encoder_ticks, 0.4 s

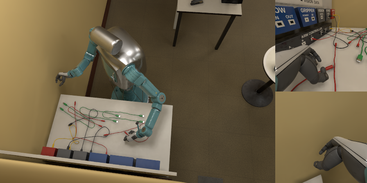R joints 22 13 -32 119 -36 -95 120, 527 -206 190, 80 14 -58, 18 -98 0, 17, tips 15 24 125, 15 70 125, 7 43 74. L joints -23 37 36 91 88 -63 -19, 321 478 29, 9 -55 -83, -99 -16 0, 12, tips 17 -28 106, 18 -66 108, 6 -43 74. Torso joints 381. Base. Camera 395 836 1781, -20 -32 -92, -79 61 -4
2293,2191,1679,3399,1642,969,3414,17,15,24,125,15,70,125,7,43,74,1786,2467,2460,3085,3052,1336,1835,12,17,-28,106,18,-66,108,6,-43,74,381,0,0,2048

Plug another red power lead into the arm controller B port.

2293,2191,1679,3399,1642,969,3414,17,15,24,125,15,69,125,7,43,74,1768,2458,2459,3146,3028,1346,1886,12,17,-28,107,18,-67,108,6,-43,74,381,0,0,2048
